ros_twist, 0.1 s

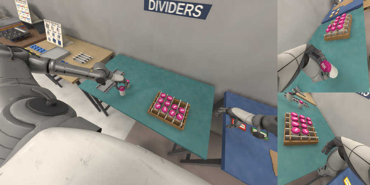R 516 -362 173, 0 0 -100, 77 63 0, 55, tips 13 15 134, 26 86 136, 7 87 135, -11 43 71. L 507 360 137, 0 0 -100, -63 77 0, 38, tips 14 -24 134, 26 -78 135, 6 -79 135, -11 -43 67. Base. Camera 122 31 735, 54 24 -80, 41 -91 0

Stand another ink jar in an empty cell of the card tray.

right_twist: {linear: {x: 0.000, y: 0.000, z: 0.000}, angular: {x: 0.00, y: 0.00, z: 0.00}}
right_gripper: {position: 0.055}
right_thumb: {thumb_x: 0.000, thumb_y: 0.000, thumb_z: 0.000}
right_index: {index_x: 0.000, index_y: 0.000, index_z: 0.000}
right_middle: {middle_x: 0.000, middle_y: 0.000, middle_z: 0.000}
right_ring: {ring_x: 0.000, ring_y: 0.000, ring_z: 0.000}
left_twist: {linear: {x: 0.038, y: -0.202, z: 0.080}, angular: {x: 0.00, y: 0.00, z: 0.00}}
left_gripper: {position: 0.023}
left_thumb: {thumb_x: 0.000, thumb_y: 0.000, thumb_z: 0.000}
left_index: {index_x: 0.000, index_y: 0.000, index_z: 0.000}
left_middle: {middle_x: 0.000, middle_y: 0.000, middle_z: 0.000}
left_ring: {ring_x: 0.000, ring_y: -0.005, ring_z: -0.017}
cmd_vel: {linear: {x: 0.000, y: 0.000}, angular: {z: 0.00}}
